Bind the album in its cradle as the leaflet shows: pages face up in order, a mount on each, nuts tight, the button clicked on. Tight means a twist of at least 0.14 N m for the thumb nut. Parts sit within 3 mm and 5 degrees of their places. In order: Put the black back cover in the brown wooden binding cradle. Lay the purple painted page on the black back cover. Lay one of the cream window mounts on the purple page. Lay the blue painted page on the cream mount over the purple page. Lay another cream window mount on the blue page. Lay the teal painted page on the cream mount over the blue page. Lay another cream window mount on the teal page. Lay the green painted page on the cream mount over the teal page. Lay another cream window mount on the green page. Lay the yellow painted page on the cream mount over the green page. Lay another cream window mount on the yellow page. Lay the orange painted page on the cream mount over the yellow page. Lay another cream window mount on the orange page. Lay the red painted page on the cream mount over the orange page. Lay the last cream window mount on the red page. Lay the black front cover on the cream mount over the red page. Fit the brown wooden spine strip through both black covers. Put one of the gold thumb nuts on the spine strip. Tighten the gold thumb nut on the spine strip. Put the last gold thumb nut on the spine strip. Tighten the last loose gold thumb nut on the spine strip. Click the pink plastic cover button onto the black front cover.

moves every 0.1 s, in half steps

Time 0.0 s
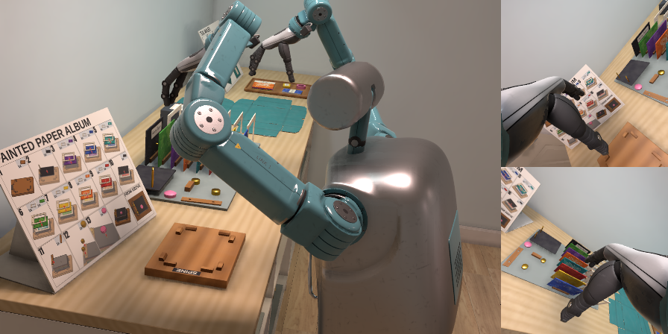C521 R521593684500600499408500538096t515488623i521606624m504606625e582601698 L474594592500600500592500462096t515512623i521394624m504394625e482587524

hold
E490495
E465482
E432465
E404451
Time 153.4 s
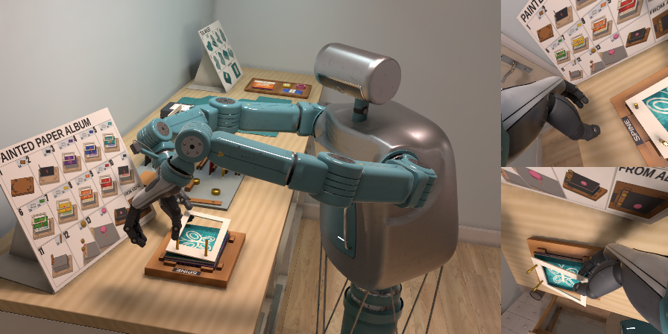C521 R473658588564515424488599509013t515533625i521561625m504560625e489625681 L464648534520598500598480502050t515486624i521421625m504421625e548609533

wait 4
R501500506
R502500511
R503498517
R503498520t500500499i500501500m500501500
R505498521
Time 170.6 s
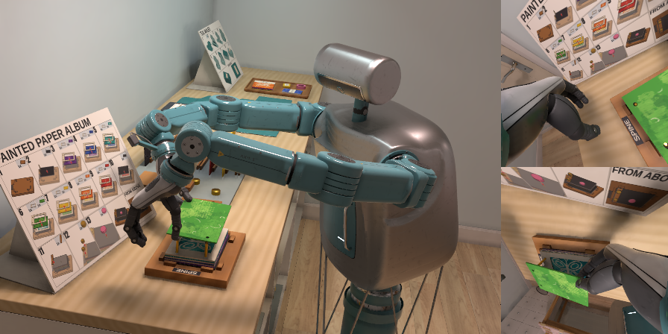C521 R474651588561510422496599510000t515541624i520552625m502553625e489623680 L464648534520598500598480502050t515486624i521421625m504421625e548609533

hold
R499502502
R498502503
hold
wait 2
R500500500500502500500
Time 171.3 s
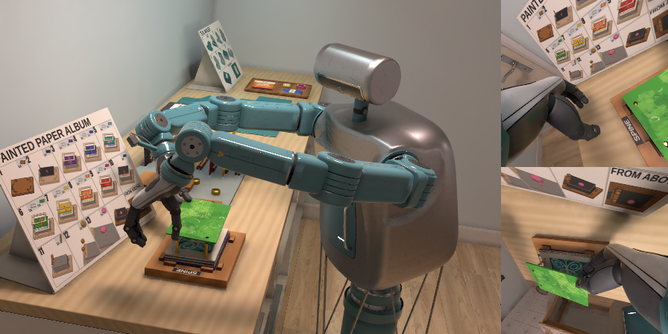C521 R473651588561510422496599510000t515541624i520552625m502553625e489623681 L464648534520598500598480502050t515486624i521421625m504421625e548609533

R499502502
hold
hold
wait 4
R501498498
R502498497500498500500
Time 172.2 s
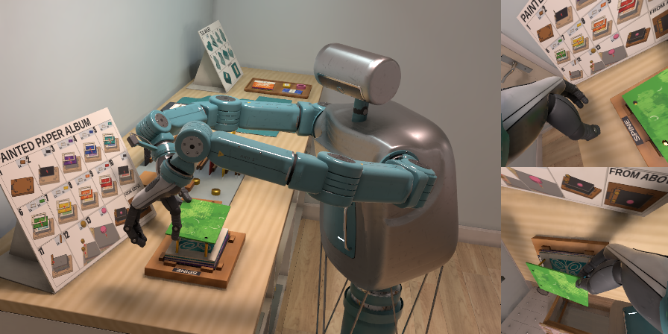C521 R473651588561510421497599510000t515541624i520552625m502553625e489623681 L464648534520598500598480502050t515486624i521421625m504421625e548609533

hold
hold
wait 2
R502502501m503486492
R502506501
R500508500
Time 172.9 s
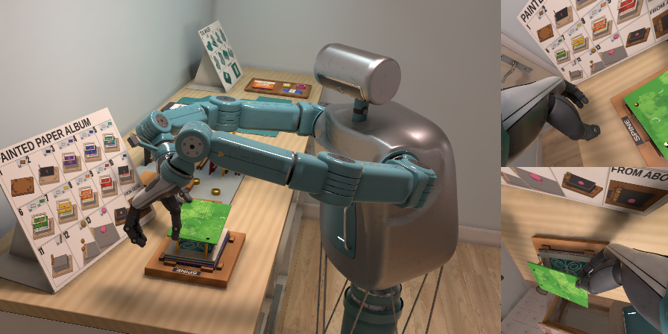C521 R474651588561510422496599510000t515541624i520553625m501552625e489624681 L464648534520598500598480502050t515486624i521421625m504421625e548609533

R500508500
R500508500
R500506500
R500504500
R500504500m504486492
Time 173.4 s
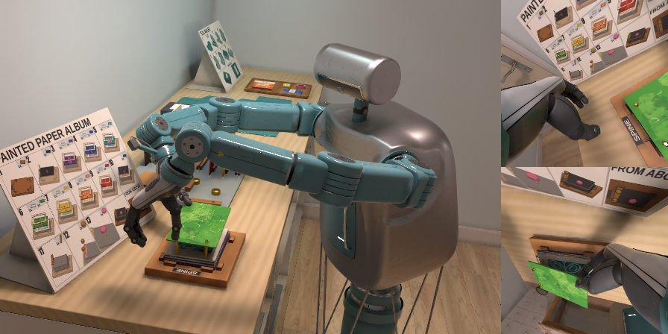C521 R474653588561510422496599510000t515541624i520553625m501552625e489625681 L464648534520598500598480502050t515486624i521421625m504421625e548609533

R500504500
hold
hold
Rm502487492
hold
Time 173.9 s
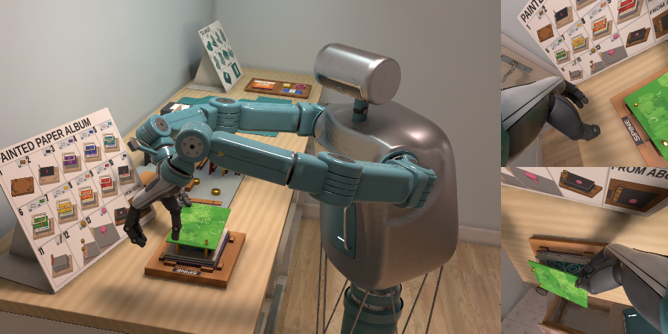C521 R474654588561510422496599510000t515541624i520553625m501552625e489625681 L464648534520598500598480502050t515486624i521421625m504421625e548609533

hold
R500502500m504486492
R498504499
R500508500
R500510500t505537479m502487492
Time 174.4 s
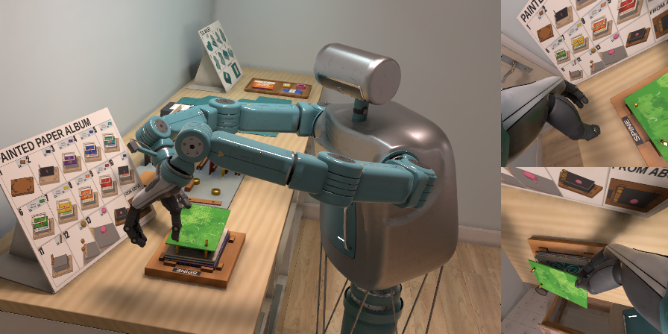C521 R473655588561510422496599510000t516541624i520553625m503552625e489626681 L464648534520598500598480502050t515486624i521421625m504421625e548609533

R500512500
R500510500m501488493
R500506500
R500504500
hold
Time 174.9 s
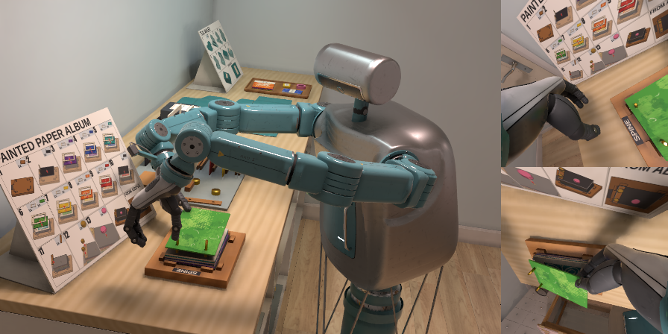C521 R474657588561510422496599510000t516541624i520553625m503552625e489627681 L464648534520598500598480502050t515486624i521421625m504421625e548609533

hold
R500500500
hold
Rt503529486i499481491m502490495
Rt501510496i500493497m501497498
Rt500499500i500501500m499500500
Rt500499500m499501500
Rt500499500i499502500m499502500
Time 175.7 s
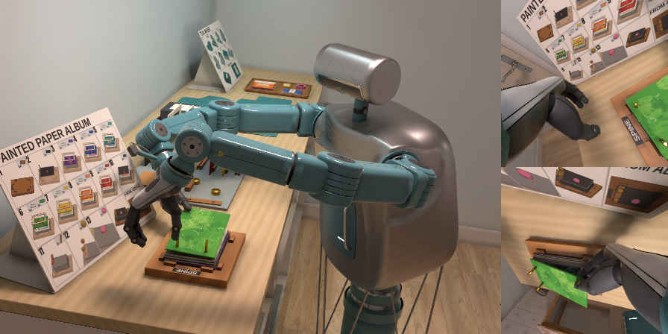C521 R474657588561510422496599510001t516539625i521555625m503554625e489627681 L464648534520598500598480502050t515486624i521421625m504421625e548609533

Rt500499500i500502500m500503500
Rt500494499i500506499m500506499
Ri500506500m500505500
Ri500505500m501504500
Ri501502501
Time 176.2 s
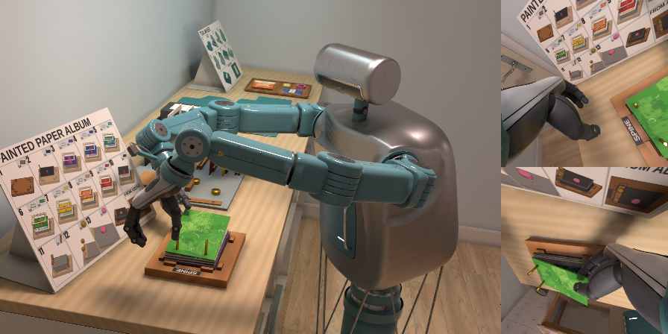C521 R474657588561510422496599510013t516533624i520562625m503560625e489627681 L464648534520598500598480502050t515486624i521421625m504421625e548609533

Rt499500500
hold
hold
R501500506t500500501
R503500510t500499501e497492515
R504500515t500500501i500499500
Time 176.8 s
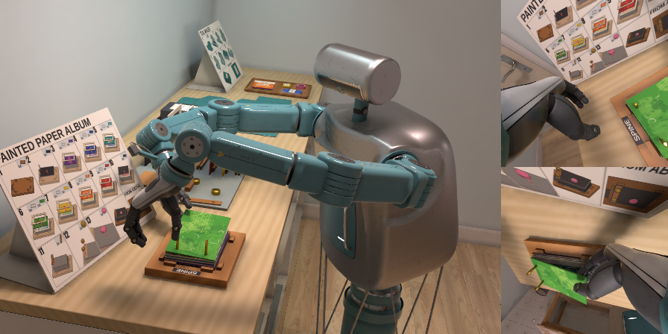C521 R474657589561510422496599510014t515533624i521562625m504561625e489626682 L464648534520598500598480501050t515486624i521421625m504421625e548609533

R503498520m500501500
R504498525
R504498525
R503500520
R503500517t500499500
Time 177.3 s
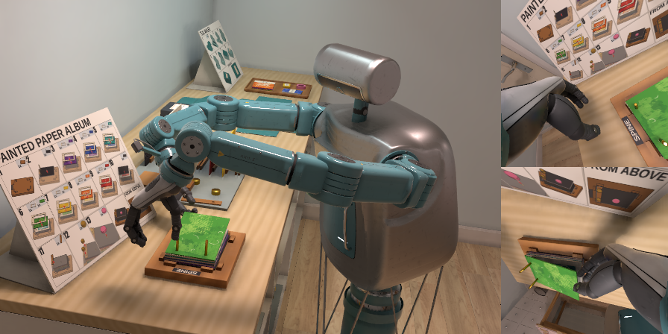C521 R475657595561510422496599510014t515533625i521561626m504561625e488626690 L464648534520598500598480501050t515486624i521421625m504421625e548609533

R502500514
R503498510
hold
hold
hold
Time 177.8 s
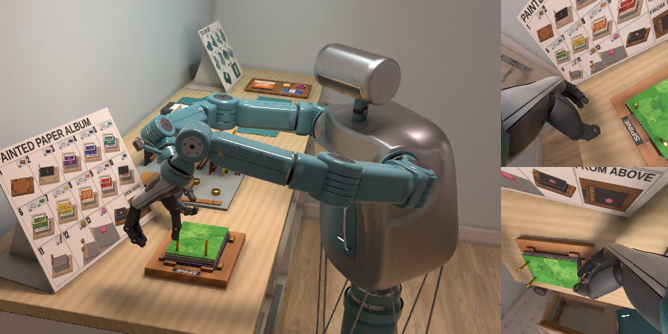C521 R475657597561510422496599510014t515532625i521561626m504561625e487626692 L464648534520598500598480502050t515486624i521421625m504421625e548609533

R501490520501500506500
R501476540501500513500i500501500
R501462564502498521500
R504454581503498527500e510452586
R504448591504498530500
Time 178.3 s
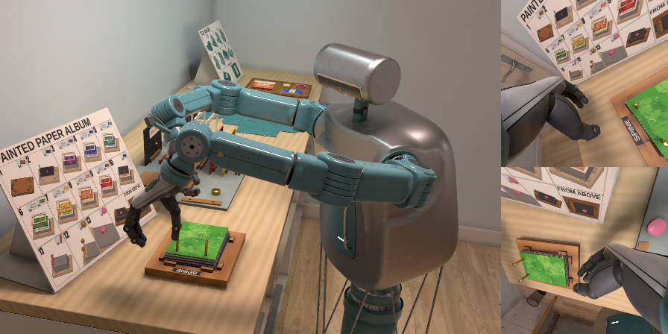C521 R476648612559522422479597512015t515532625i521562626m504561625e488619707 L464648534520598501598480501050t515486624i521421625m504421625e548609533

R506448592505496528500m500501500
R504454591505496528500
R503458593505498528500
R505460594504498525500
R506464595505496523500e542482576
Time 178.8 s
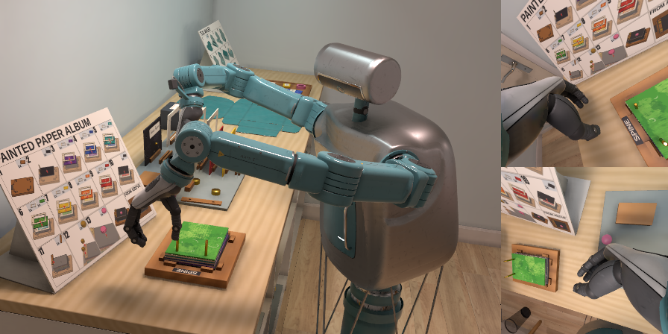C521 R476637637552539424455588515015t515532625i521562626m504562625e496611730 L464648534520598500598480501050t515486624i521421625m504421625e548609533

R505470597505496523500
R505476597504498522500
R506482599504498522500
R504484601504498522500
R504484601503498520500
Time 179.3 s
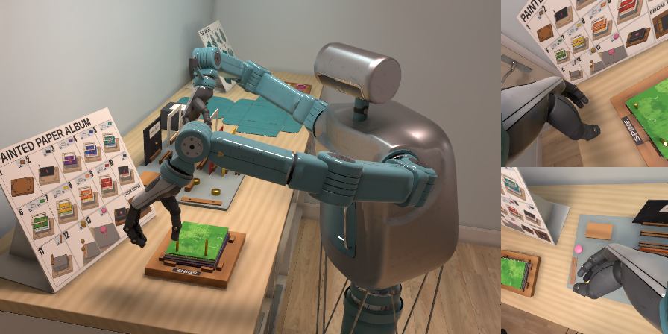C521 R477632664543552426437576517015t515532625i521562626m504562625e510612750 L464648534520598501598480501050t515486624i521421625m504421625e548609533

R506488599503498520500
R504488601503498520500
R506488602503498520500
R506488602503498520500
R507488601503498520500
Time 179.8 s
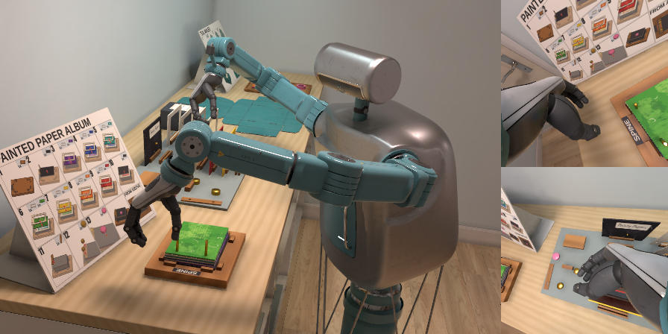C521 R478629689534560428425564518015t515532625i521562626m504562625e526620764 L464648534520598500598480501050t515486624i521421625m504421625e548609533

R507488601503498520500
R506488602505498521500
R504488601505498521500
R506490599503498520500e543530516
R507494601503498520500
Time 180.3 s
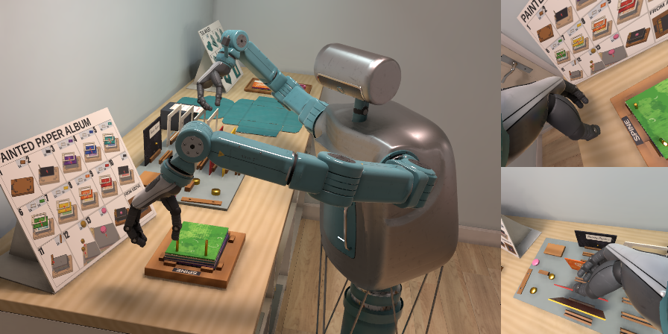C521 R480626719522569431413546518015t515532625i521562626m504562625e541627771 L464648534520598500598480502050t515486624i521421625m504421625e548609533

R507498601505498521500e540534509 Le500504500
R507502601504498522500
R507508601504498522500
R506514599504498522500
R505518597505498523500m500499500e532532500
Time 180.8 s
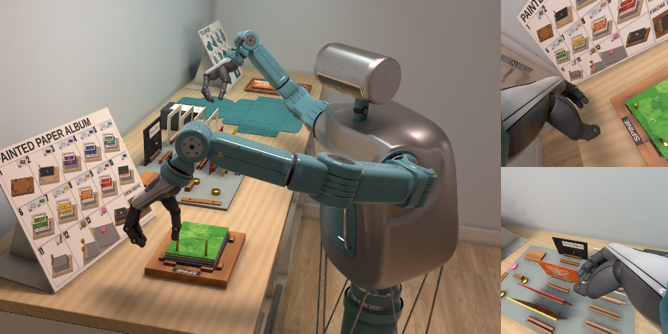C521 R481628747508574433405527518015t515532625i521562626m504562625e552636773 L464648534520598500598480501050t515486624i521421625m504421625e548610533

R507520598504498525500
R506524599504498525500
R507528598504498525500
R507530593504500525500i500499500e517524497
R505538572503500520500
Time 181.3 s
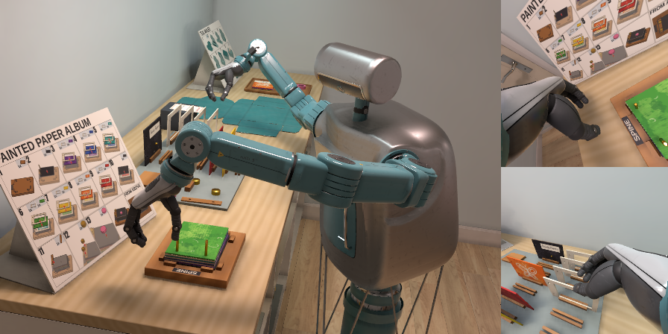C521 R482636772492576435402504517015t515532625i521562626m504561625e558643773 L464648534520598500598480501050t515486624i521421625m504421625e548610533

R502548546504500512500
R501546523
R502536511t500501500
R500526503m500499500
R500520500
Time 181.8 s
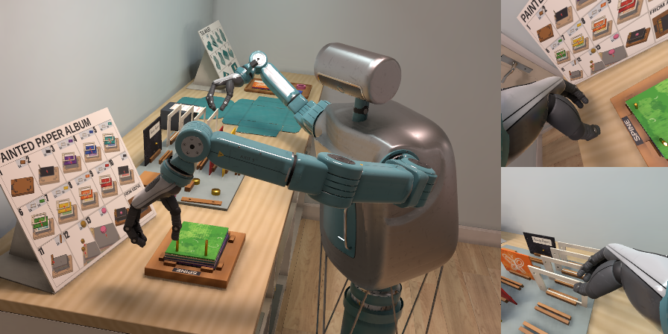C521 R482645777489576436401500517013t515533625i521561626m504561625e562647772 L464648534520598500598480502050t515486624i521421625m504421625e548610533

R501516498
R500514500i500499500
R500514500
R500514500
R500510500
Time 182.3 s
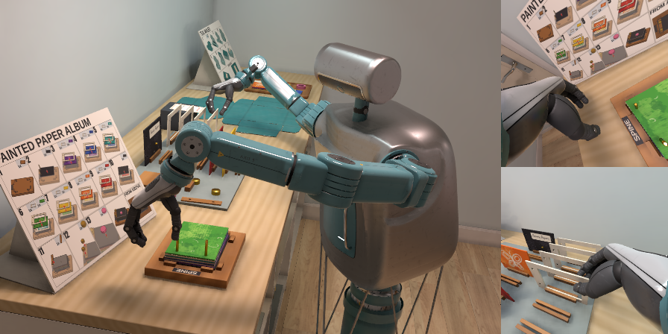C521 R482649777489576436401500517013t515533625i521560626m504561625e564649771 L464648534520598500598480502050t515486624i521421625m504421625e548610533

hold
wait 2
Rt500507499i500495500m500495500
hold
Ri500494500m500495500
Rt500504500i500494500m500495500
